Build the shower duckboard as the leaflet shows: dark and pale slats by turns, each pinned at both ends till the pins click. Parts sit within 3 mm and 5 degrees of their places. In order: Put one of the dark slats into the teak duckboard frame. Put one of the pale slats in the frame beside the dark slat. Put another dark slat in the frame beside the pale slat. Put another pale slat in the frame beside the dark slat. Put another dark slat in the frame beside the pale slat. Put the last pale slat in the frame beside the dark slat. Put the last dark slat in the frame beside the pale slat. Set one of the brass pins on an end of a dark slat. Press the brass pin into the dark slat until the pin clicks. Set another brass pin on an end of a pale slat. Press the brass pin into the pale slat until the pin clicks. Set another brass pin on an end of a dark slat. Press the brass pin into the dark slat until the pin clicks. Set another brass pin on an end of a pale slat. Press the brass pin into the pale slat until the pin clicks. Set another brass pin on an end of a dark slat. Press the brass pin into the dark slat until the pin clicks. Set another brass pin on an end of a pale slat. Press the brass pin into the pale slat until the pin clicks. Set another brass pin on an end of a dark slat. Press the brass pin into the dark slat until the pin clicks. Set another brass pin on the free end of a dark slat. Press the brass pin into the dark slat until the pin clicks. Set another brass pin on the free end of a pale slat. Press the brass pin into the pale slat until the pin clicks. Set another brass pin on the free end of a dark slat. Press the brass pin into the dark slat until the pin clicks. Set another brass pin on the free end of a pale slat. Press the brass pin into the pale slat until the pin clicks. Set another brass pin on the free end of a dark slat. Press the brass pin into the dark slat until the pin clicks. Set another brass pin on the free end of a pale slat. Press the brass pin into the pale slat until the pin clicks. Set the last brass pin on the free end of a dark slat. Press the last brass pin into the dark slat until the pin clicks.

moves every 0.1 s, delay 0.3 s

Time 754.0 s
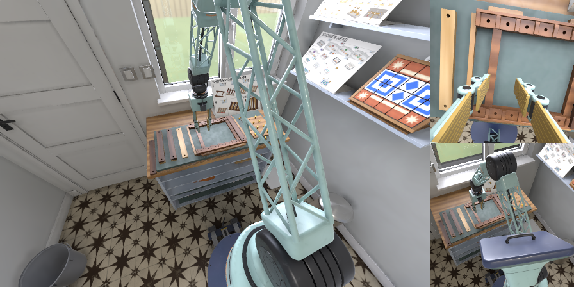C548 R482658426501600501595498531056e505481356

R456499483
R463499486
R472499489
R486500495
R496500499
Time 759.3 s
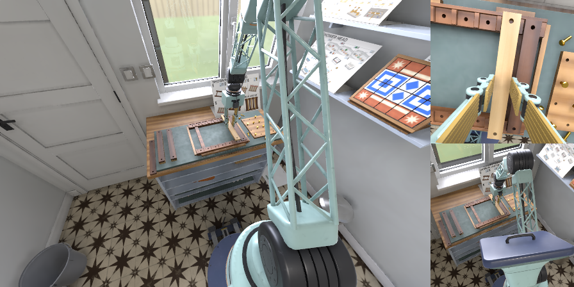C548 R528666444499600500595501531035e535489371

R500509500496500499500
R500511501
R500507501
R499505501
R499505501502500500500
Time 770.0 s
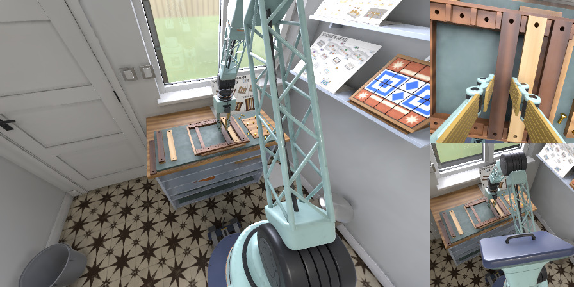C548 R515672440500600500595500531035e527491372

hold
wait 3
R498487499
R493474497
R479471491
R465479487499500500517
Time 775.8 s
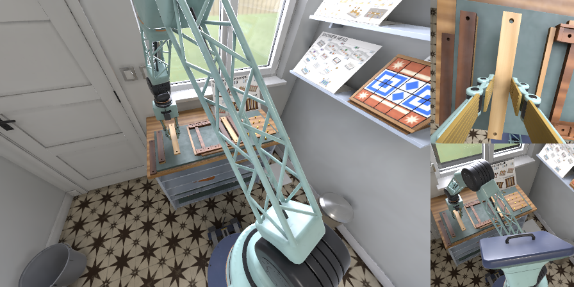C548 R436662414499600500595501531035e478489350

R550500516
R550500516
R550500517
R550500517
R550501517
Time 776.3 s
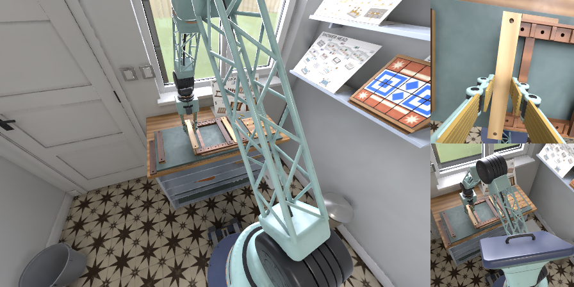C548 R464661423498600499595502531035e496485356

R549500516
R547501516
R543503514
R532509511
R519513507
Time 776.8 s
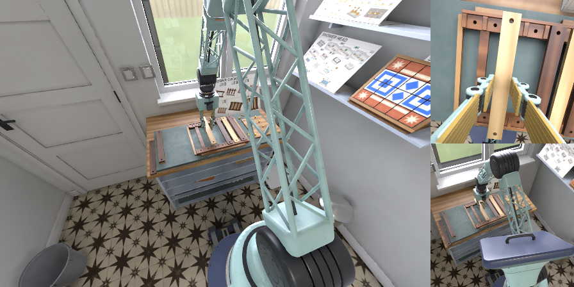C548 R491661432498600499595502531035e512484362

R508510503
hold
hold
hold
R500505500498500499500
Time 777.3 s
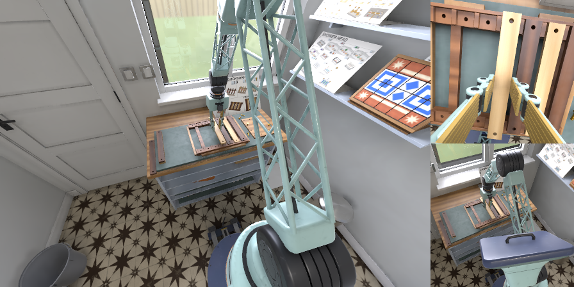C548 R504666436499600499595501531035e521487367

R500509500497500499500
R500511500
R500508500
R500505501
R500504501501500500500
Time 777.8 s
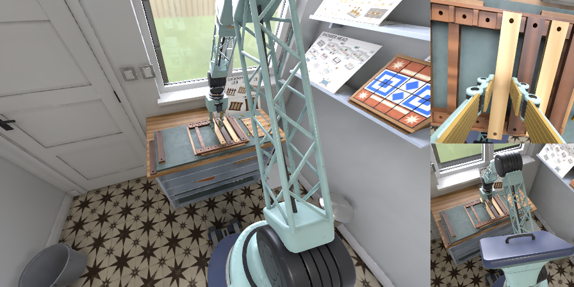C548 R504668436501600497595500531035e520489369

R500504501502500501500
R500504500503500501500
R500503499
hold
hold
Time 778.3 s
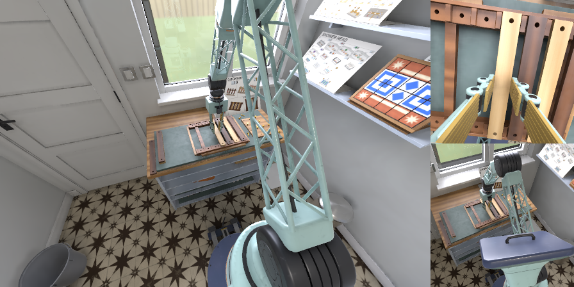C548 R504671437500600498595500531035e519491371

R500501500500500500510
R500501500500500500504
hold
hold
hold
hold
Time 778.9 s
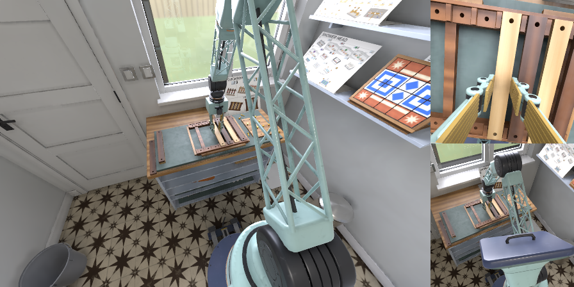C548 R504672436500600500595500531035e519490370

hold
R499485500
R495470498
R481465492
R466472488499500500517
R456483483
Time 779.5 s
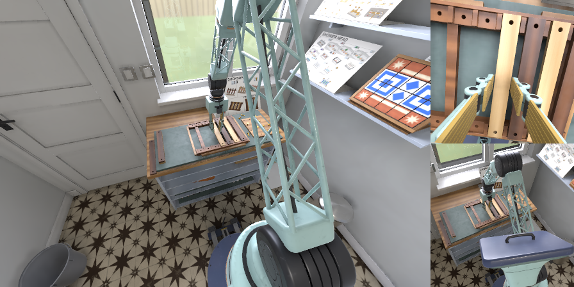C548 R503668436500600500595500531039e520489369

R451492481
R449498480
R449499480
R450498481
R449499481
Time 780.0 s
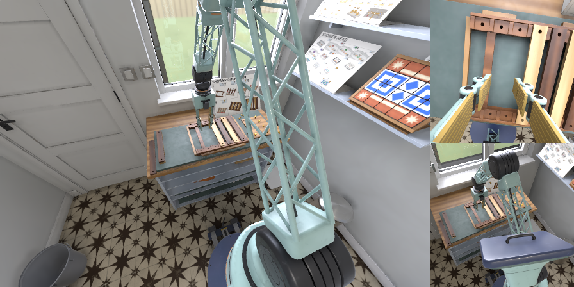C548 R482657428500600500595500531056e510481358

R449499480
R449499480
R449498481
R449498481
R449499480
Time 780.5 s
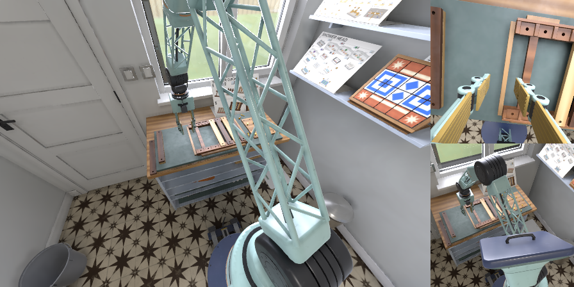C548 R454656418501600500595499531056e493482351

R450499481
R452498482
R455498484
R463499486
R473500489
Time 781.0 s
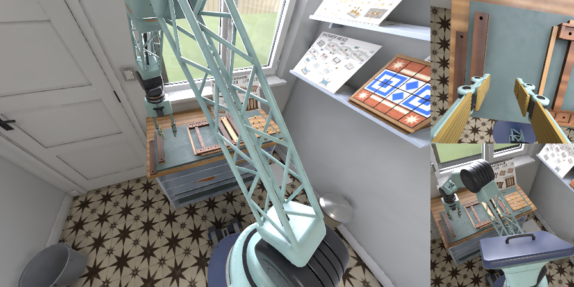C548 R426654407501600500595499531056e477484344

R486500494
hold
hold
hold
R498512506
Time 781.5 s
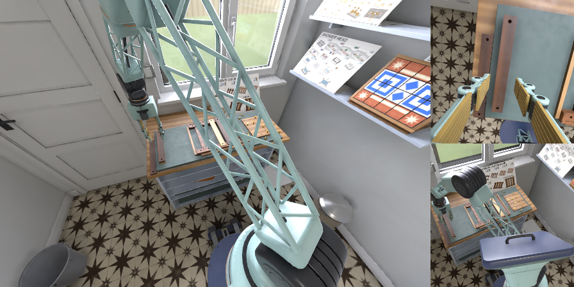C548 R411654401501600500595499531056e468487339

R496524511
R496534512
R498534508
R499528505
R499520502
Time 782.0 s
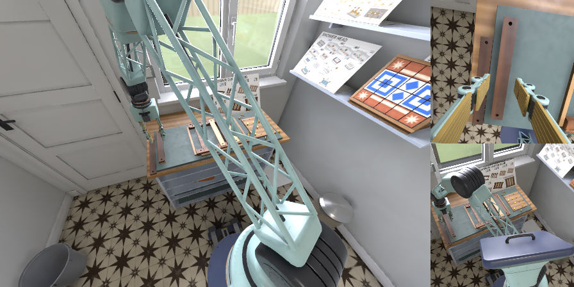C548 R410661404500600499595500531056e466491342

R500512500
R500508500
R500504500
hold
hold
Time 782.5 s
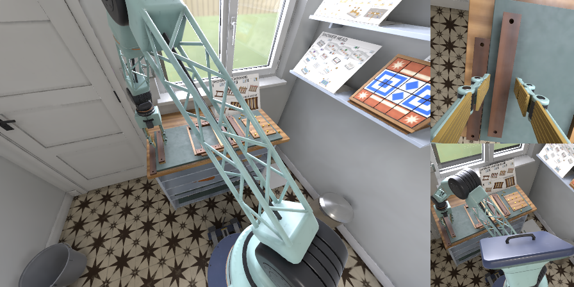C548 R410673406500600499595500531056e462500349

R500500500500500500460
R500500500500500500460
R500500500500500500460
R500500500500500500460
R500500500500500500464
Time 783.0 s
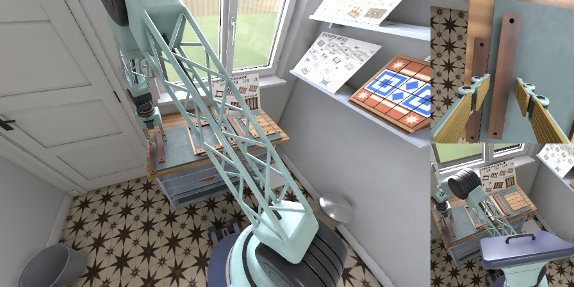C548 R409674406500600500595501531052e462500349

hold
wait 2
R502485500
R507472502
R523469507
R538479513
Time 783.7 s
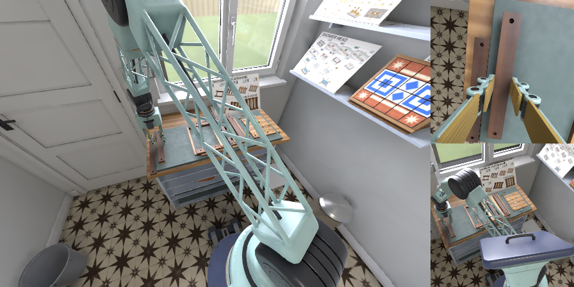C548 R410673406500600499595500531035e462500349

R548489515
R551496516
R551500517
R552500517
R551499517
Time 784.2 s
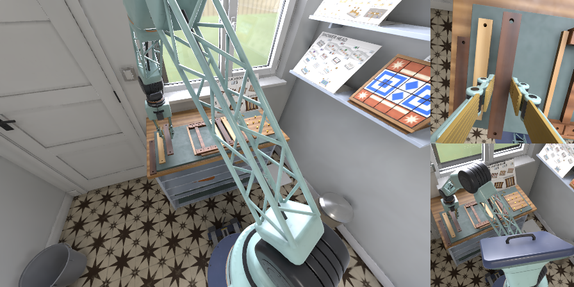C548 R427661412498600500595502532035e474490348

R551500517
R551500516
R552500516
R552499517
R551500517
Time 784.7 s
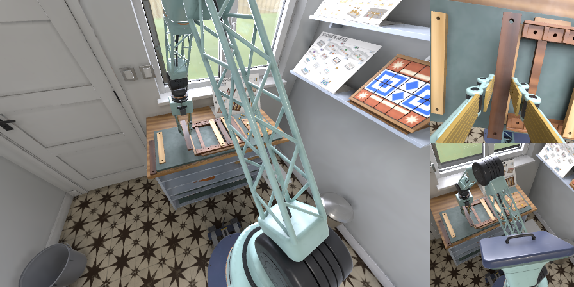C548 R456661421498600499595502531035e491486355

R549502516
R545503514
R533508511
R521513507
R509510503
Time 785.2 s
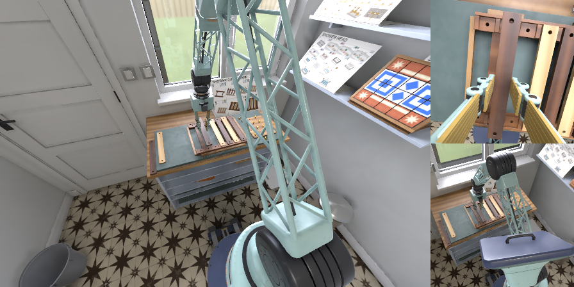C548 R484662430498600499595502531035e508485361

hold
hold
hold
R500505500498500499500
R500509500497500499500
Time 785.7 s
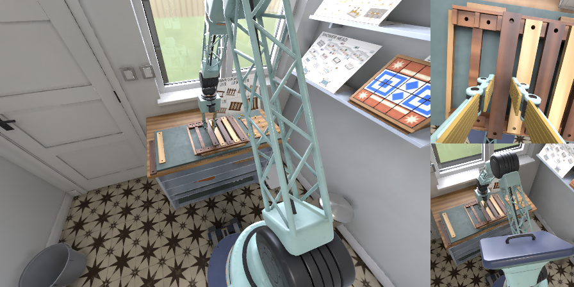C548 R492665432499600499595501531035e513487365

R500511500
R500508500
R500505501
R500504502501500500500
R500504501502500501500
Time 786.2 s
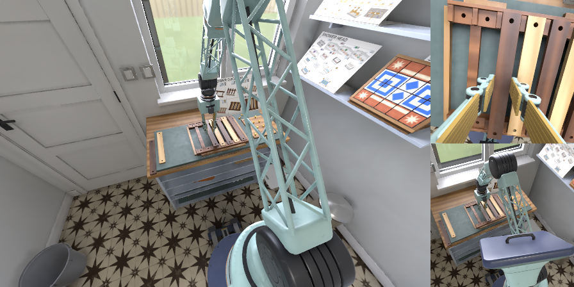C548 R492669432501600496595500531035e512490367

R500504499503500501500
R500502499
hold
hold
hold
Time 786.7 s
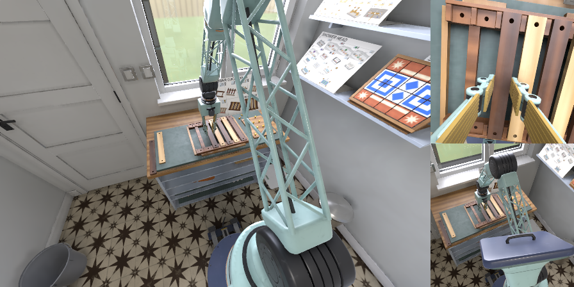C548 R492671432500600500595500531035e512490368

R500501500500500500510
R500501500500500500504
hold
hold
hold
hold
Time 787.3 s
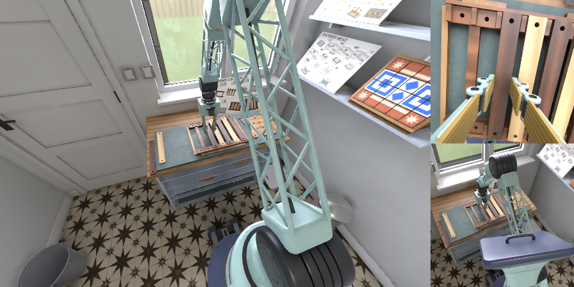C548 R492672432500600500595500531038e512490368

hold
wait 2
R498486499
R492473497
R477471490
R462480486500500500517
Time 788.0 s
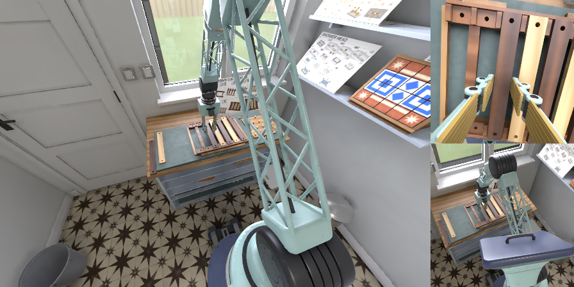C548 R492671432500600500595500531039e512490368

R453489482
R452494481
R451498481
R450498481
R450498481
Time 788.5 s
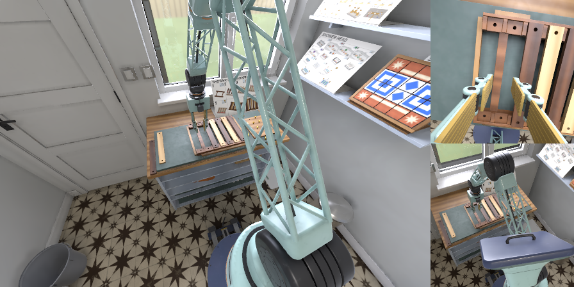C548 R474660426500600501595500531050e505483358

R451498480
R451498480
R450498481
R451499481
R452499481
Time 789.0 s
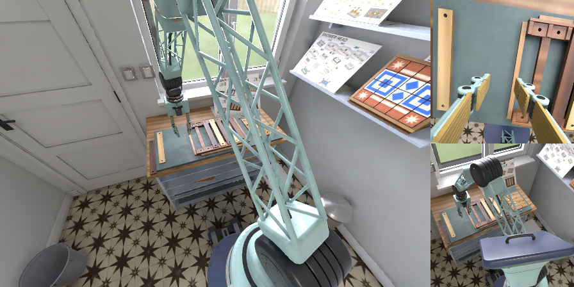C548 R447658415501600501595499531056e488484351

R454498482
R457498484
R465499486
R474499490
R486499495
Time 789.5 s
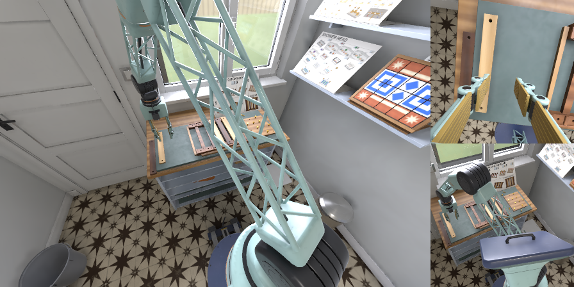C548 R421657405501600500595499531056e473487343

hold
hold
hold
R499513505
R497525509
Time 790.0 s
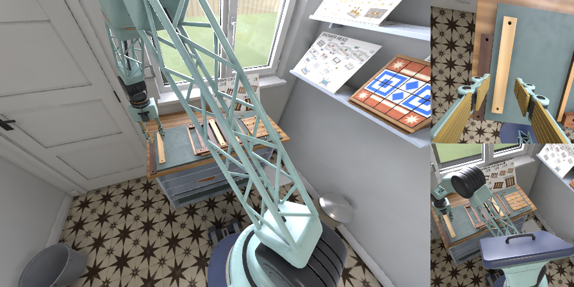C548 R411657401501600500595499531056e467488340

R496534511
R498533508
R499528504
R499520501
R500511500
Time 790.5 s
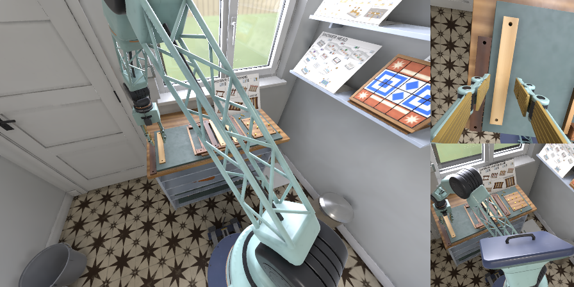C548 R410668405500600499595500531056e464495346

R501508500
R500504500
R500501500
hold
R500500500500500500460
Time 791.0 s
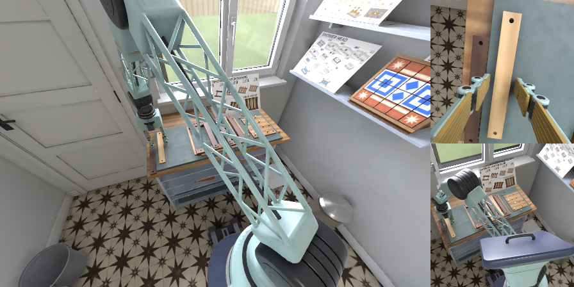C548 R410676406500600500595500531056e461501350

R500500500500500500460
R500500500500500500460
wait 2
R500500500500500500460
R500500500500500500460
R500500500500500500490
R500500500500500500490
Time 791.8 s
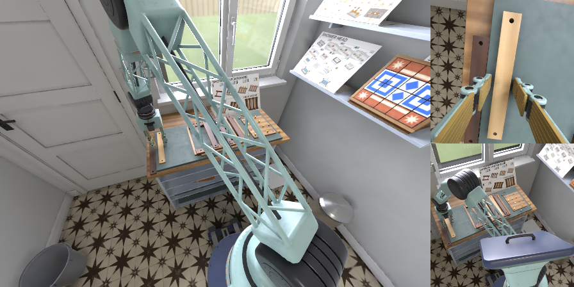C548 R410677406500600500595500531043e461501350

R500500500500500500490
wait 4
R501487500
R503473501
R513465504
R524468509
R536480512
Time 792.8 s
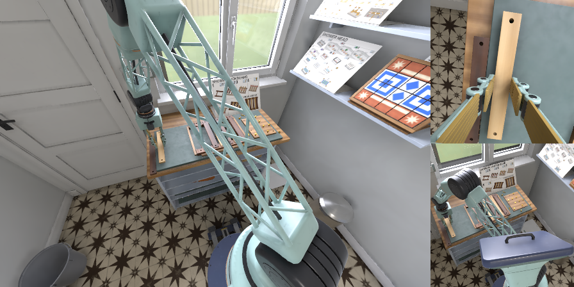C548 R410673406499600500595500531035e462500349

R544491514
R547499516
R547499515
R546500515
R546500515
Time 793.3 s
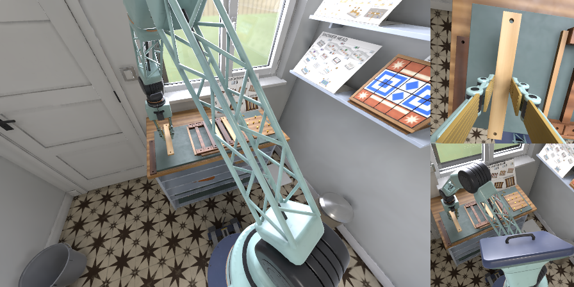C548 R425662411499600500595501531035e475489348

R547499516
R547500516
R547500515
R546500514
R543501514
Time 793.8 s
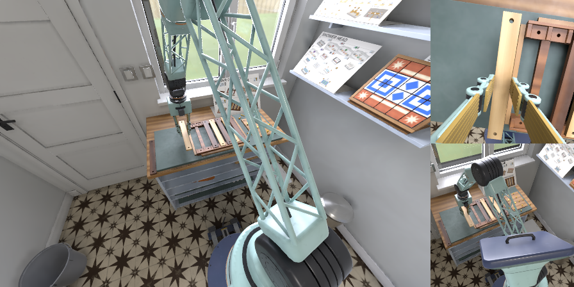C548 R451661419498600500595502532035e490486354

R538504513
R528509509
R517512505
R507509502
R502503501
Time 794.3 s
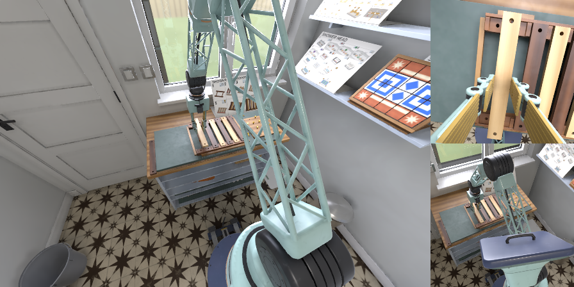C548 R477663428498600499595502531035e504485360

hold
hold
R500504500498500499500
R500509499497500499500
R499511500497500499500
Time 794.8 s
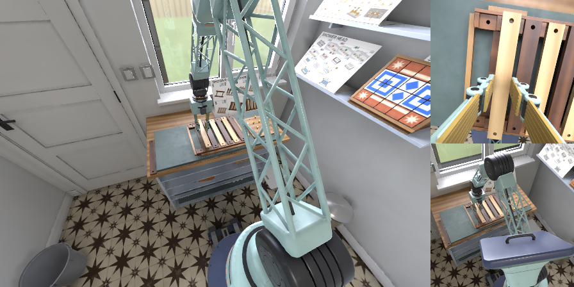C548 R480666428500600500595500531035e506487362

R500508500
R500505501501500500500
R500504501502500501500
R499504500503500501500
R500504499503500501500
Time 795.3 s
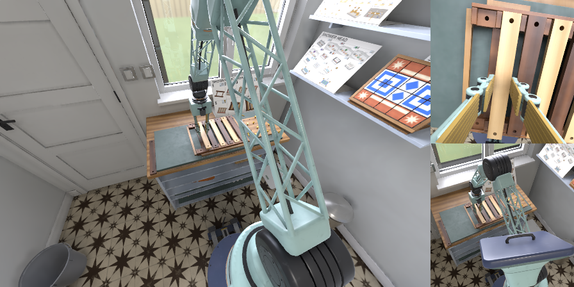C548 R480670428501600496595500531035e504490366

R500502499
hold
hold
hold
R500501500500500500510
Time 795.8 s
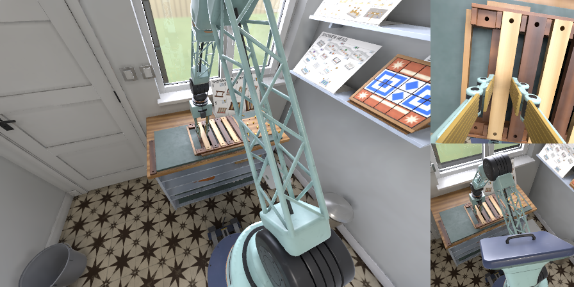C548 R480672428500600500595500531035e504490365

R500501500500500500504
hold
hold
hold
hold
R498486498
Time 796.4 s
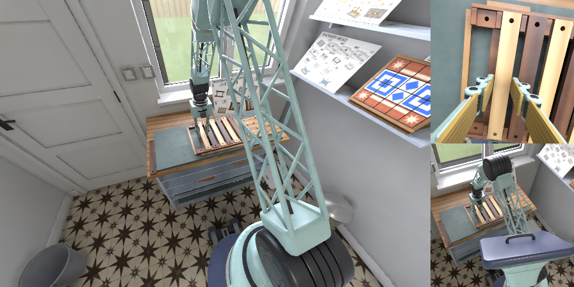C548 R480672428500600500595500531039e504490365

R494474493
R484473481
R473484471499500500517
R466492464
R465497462
R465501461
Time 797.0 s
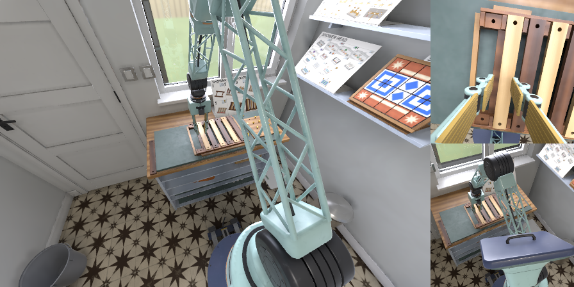C548 R476663425499600501595501531039e504484359

R464501462499500500500
R464499462
R465500462
R465500463
R465501462
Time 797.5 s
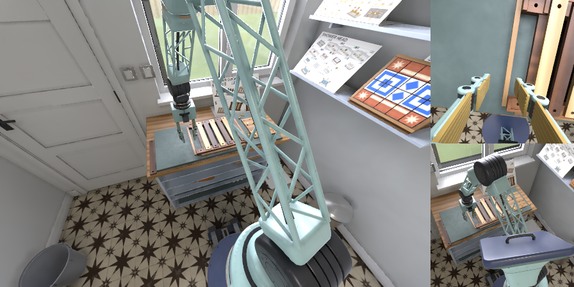C548 R457661404500600501595499531056e491479347

R465501461
R465500462
R465500462
R465500462
R465501462
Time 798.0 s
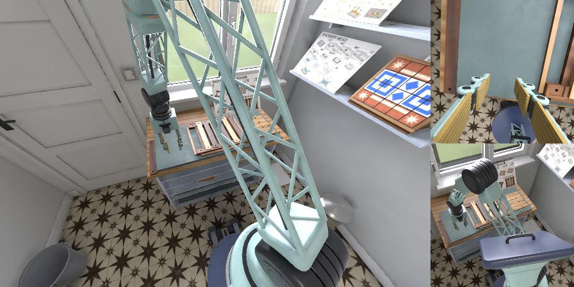C548 R438661383501600501595499531056e478477334

R466501463
R468505465
R471510469
R480516480
R490519490
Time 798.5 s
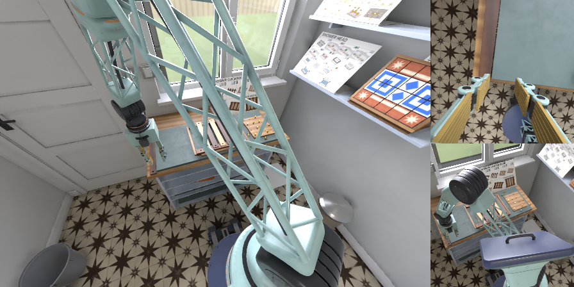C548 R419662363501600501595499531056e466477321

R497514497
hold
hold
hold
R500509500
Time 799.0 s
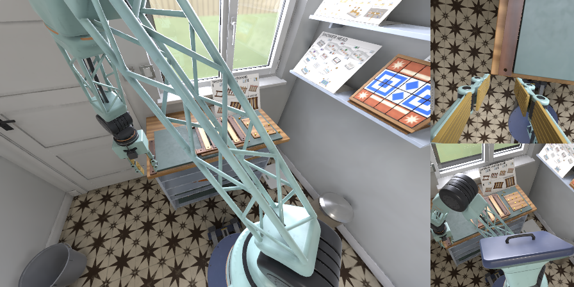C548 R409669353501600501595499531056e457482318

R500518500
R499522501
R500519500
R500515500
R500511500
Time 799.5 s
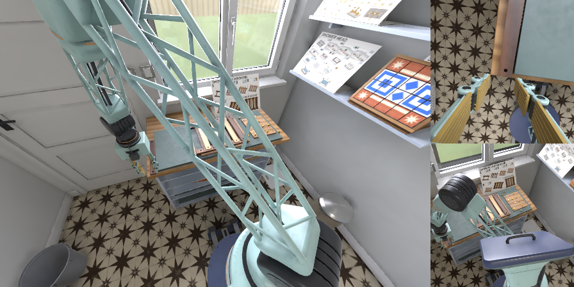C548 R410673353500600500595500531056e455484320

R501507500
R500506500
R497503499
R493501497
R490500496
